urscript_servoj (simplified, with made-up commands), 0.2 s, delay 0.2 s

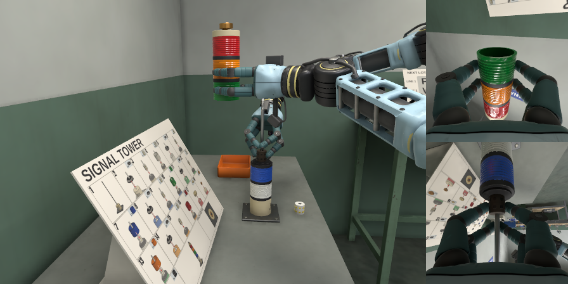R joints 65 55 -77 97 110 -47 -140, 527 -112 188, 19 72 -67, -97 26 0, 20, tips 19 -18 130, 19 18 131, -19 6 126, -19 -6 126. L joints 53 32 -63 112 -11 -42 -22, 603 -11 371, 88 -48 0, 48 88 0, 52, tips 19 33 130, 19 -34 131, -19 -34 131, -19 34 131. Torso joints 719. Base. Camera 551 650 407, 13 -96 -25, -99 -13 -2
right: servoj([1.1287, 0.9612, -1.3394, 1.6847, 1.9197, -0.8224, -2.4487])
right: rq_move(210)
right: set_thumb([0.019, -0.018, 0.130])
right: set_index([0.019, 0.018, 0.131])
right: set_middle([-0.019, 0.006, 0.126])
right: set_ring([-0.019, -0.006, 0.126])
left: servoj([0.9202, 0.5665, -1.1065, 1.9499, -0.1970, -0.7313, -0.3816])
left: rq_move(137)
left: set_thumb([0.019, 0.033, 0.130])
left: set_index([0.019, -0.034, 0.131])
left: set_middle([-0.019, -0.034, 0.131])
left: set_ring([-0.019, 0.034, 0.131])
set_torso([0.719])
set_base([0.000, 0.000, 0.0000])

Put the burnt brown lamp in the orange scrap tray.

right: servoj([1.2171, 0.9910, -1.2881, 1.7450, 1.9239, -0.9154, -2.3429])
right: rq_move(243)
right: set_thumb([0.019, -0.004, 0.126])
right: set_index([0.019, -0.004, 0.121])
right: set_middle([-0.019, -0.002, 0.122])
right: set_ring([-0.019, 0.002, 0.122])
left: servoj([0.9204, 0.5666, -1.1063, 1.9514, -0.1970, -0.7325, -0.3820])
left: rq_move(171)
left: set_thumb([0.019, 0.017, 0.127])
left: set_index([0.019, -0.010, 0.124])
left: set_middle([-0.019, -0.009, 0.124])
left: set_ring([-0.019, 0.008, 0.124])
set_base([0.000, 0.000, 0.0001])
